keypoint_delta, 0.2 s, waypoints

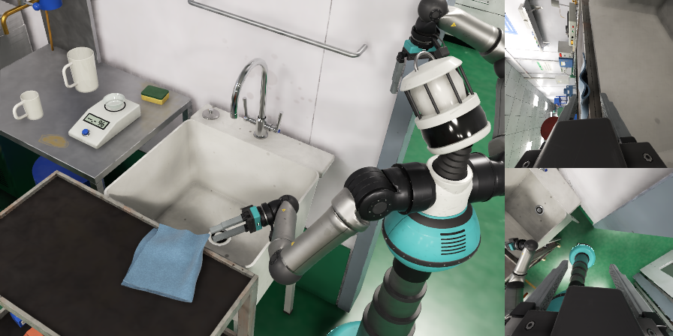R 464 784 1189, 0 100 0, 97 0 24, 80. L -55 1175 976, -92 20 -33, 13 97 22, 43. Camera 2072, 3 68 73, 100 -4 0

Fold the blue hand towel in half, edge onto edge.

R500500500 L491501493500499497500499498
